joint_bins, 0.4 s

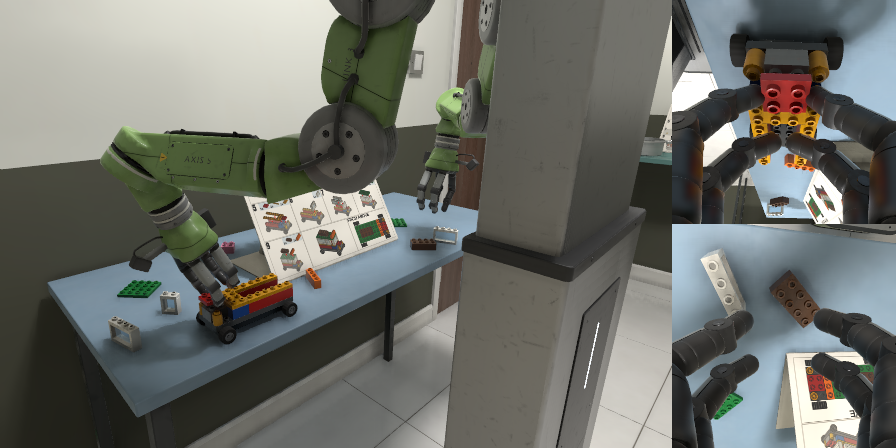R joints 47 -24 45 73 52 -123 -101, 319 -395 111, 5 18 -98, -14 98 17, 40, tips 19 -28 146, 18 28 146, -18 28 147, -18 -28 146. L joints 27 -20 19 92 66 -127 -160, 329 225 82, -1 -40 -92, 100 -1 -1, 27, tips 18 22 147, 18 -21 146, -18 -9 143, -18 10 143. Torso joints 837. Base. Camera -284 539 413, 69 -66 -31, -69 -72 0

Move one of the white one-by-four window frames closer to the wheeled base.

131 140 103 134 85 160 63 82 128 128 128 128 128 128 128 128 128 128 128 128 128 128 128 128 128 128 128 24 128 128 128 128 128 128 128 128 128 128 128 128 128 128 128 128
